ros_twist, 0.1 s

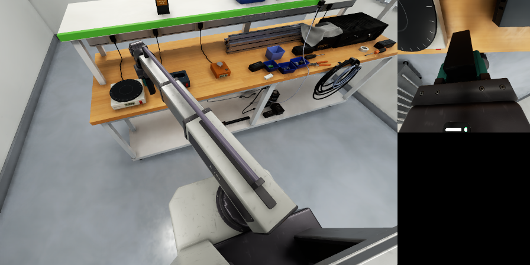R 789 209 937, 0 0 -100, 16 -99 0, 38. Base. Camera 22 149 1517, 51 -16 -84, -30 -95 0

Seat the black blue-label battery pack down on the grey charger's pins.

twist: {linear: {x: 0.018, y: -0.034, z: 0.000}, angular: {x: 0.00, y: 0.00, z: 0.26}}
gripper: {position: 0.000}
cmd_vel: {linear: {x: 0.000, y: 0.000}, angular: {z: 0.00}}
